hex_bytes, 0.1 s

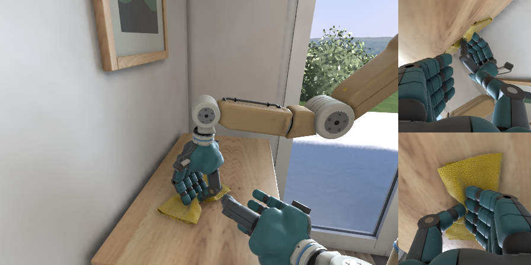R -1 441 588, -6 100 4, -80 -7 60, 0, tips 0 -11 178, 43 13 182, 14 13 183, -14 13 183, -43 13 182. L 100 370 439, -40 21 89, -80 -56 -23, 49, tips 0 39 180, 43 -36 184, 14 -36 184, -14 -36 184, -43 -36 184. Camera 1423, 0 38 93, 100 0 0

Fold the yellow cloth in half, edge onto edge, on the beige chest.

8018077FE83E7FC800FF78007C381A80081D80280081D80280081D80280081C802800800800800800800AEA800800800800800800800800800800800800800800800
